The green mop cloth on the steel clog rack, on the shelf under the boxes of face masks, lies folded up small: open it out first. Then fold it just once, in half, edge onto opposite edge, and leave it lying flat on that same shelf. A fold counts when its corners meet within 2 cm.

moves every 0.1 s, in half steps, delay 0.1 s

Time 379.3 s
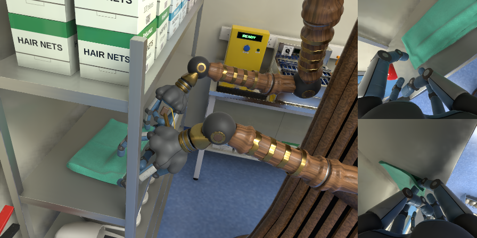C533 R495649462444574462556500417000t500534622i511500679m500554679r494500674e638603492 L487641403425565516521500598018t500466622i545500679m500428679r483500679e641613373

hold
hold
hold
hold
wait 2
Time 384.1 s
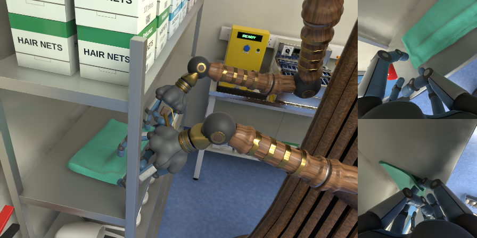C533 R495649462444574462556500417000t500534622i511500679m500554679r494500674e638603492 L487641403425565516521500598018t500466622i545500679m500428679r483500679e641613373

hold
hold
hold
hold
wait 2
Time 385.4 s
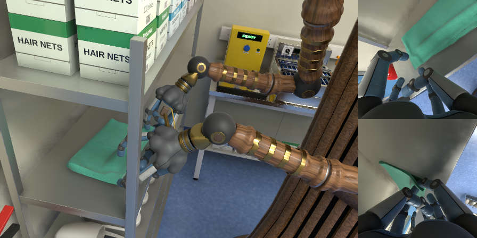C533 R495649462444574462556500417000t500534622i511500679m500554679r494500674e638603492 L487641403425565516521500598018t500466622i545500679m500428679r483500679e641613373

hold
hold
hold
hold
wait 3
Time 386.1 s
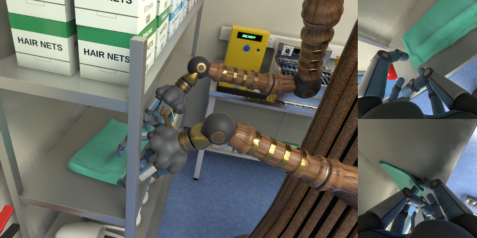C533 R495649462444574462556500417000t500534622i511500679m500554679r494500674e638603492 L487641403425565516521500598018t500466622i545500679m500428679r483500679e641613373

hold
hold
hold
hold
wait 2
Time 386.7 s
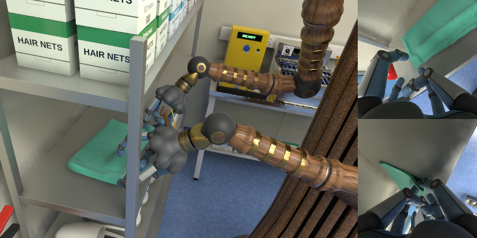C533 R495649462444574462556500417000t500534622i511500679m500554679r494500674e638603492 L487641403425565516521500598018t500466622i545500679m500428679r483500679e641613373

hold
hold
hold
hold
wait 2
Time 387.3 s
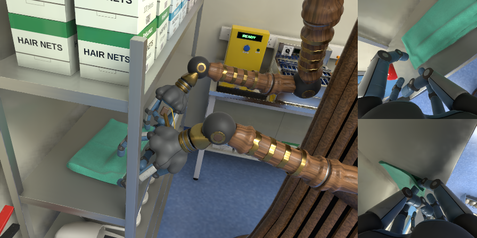C533 R495649462444574462556500417001t500534622i511500679m500554679r494500674e638603492 L487641403425565516521500598018t500466622i545500679m500428679r483500679e641613373

hold
hold
hold
hold
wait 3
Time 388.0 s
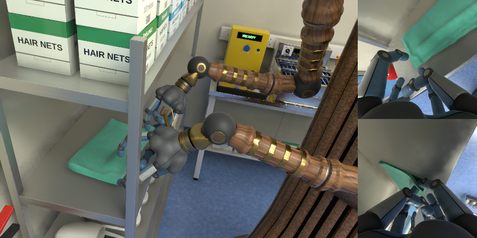C533 R495649462444574462556500417000t500534622i511500679m500554679r494500674e638603492 L487641403425565516521500598018t500466622i545500679m500428679r483500679e641613373

hold
hold
hold
hold
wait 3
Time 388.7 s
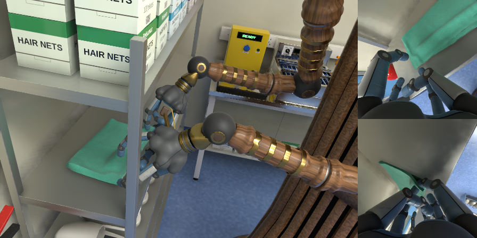C533 R495649462444574462556500417000t500534622i511500679m500554679r494500674e638603492 L487641403425565516521500598018t500466622i545500679m500428679r483500679e641613373

hold
hold
hold
hold
hold
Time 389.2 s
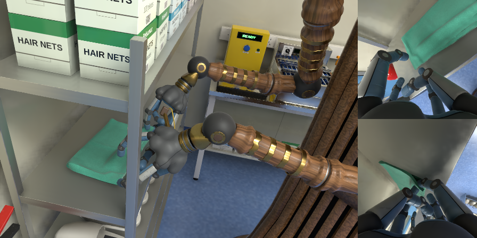C533 R495649462444574462556500417001t500534622i511500679m500554679r494500674e638603492 L487641403425565516521500598018t500466622i545500679m500428679r483500679e641613373

hold
hold
hold
hold
hold
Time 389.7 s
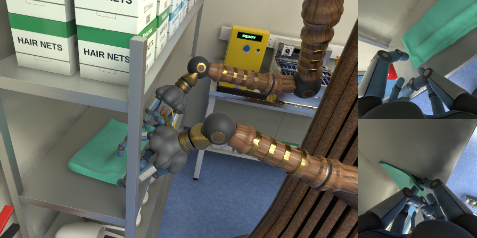C533 R495649462444574462556500417000t500534622i511500679m500554679r494500674e638603492 L487641403425565516521500598018t500466622i545500679m500428679r483500679e641613373

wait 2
Ri494501496r489500504
Ri498500499r492500501
Ri500501500r492500501
Ri503500502r492500501
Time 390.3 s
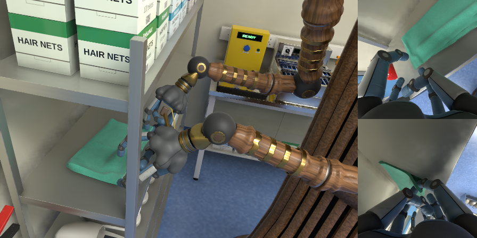C533 R495649462444574462556500417000t500534622i509500677m500554679r487500676e638603492 L487641403425565516521500598018t500466622i545500679m500428679r483500679e641613373

Rr492500500
Ri502500501r492500500
Rr492500500
Rr490500501
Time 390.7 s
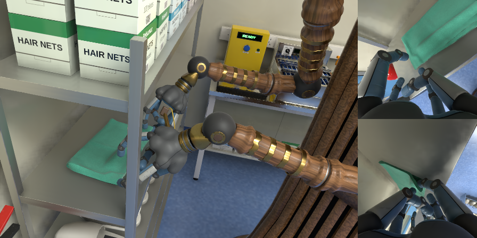C533 R495649462444574462556500417000t500534622i512500679m500554679r480500675e638603492 L487641403425565516521500598018t500466622i545500679m500428679r483500679e641613373

Rr489500502
Rr488500502
Rr488500502
Rr487500502
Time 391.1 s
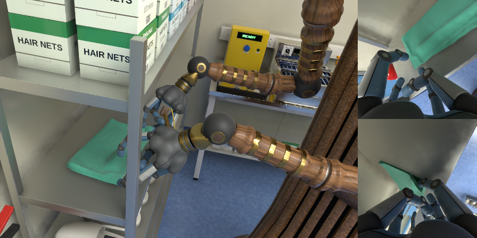C533 R495649462444574462556500417001t500534622i512500679m500554679r467500677e638603492 L487641403425565516521500598018t500466622i545500679m500428679r483500679e641613373

hold
R506498499
R508498496
R512498494
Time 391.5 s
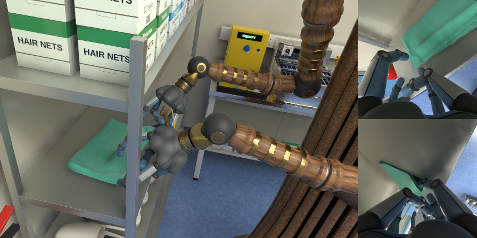C533 R495649462444574462556500417000t500534622i512500679m500554679r456500679e639603492 L487641403425565516521500598018t500466622i545500679m500428679r483500679e641613373

R516498491
R519496491
R519496491
R520498492
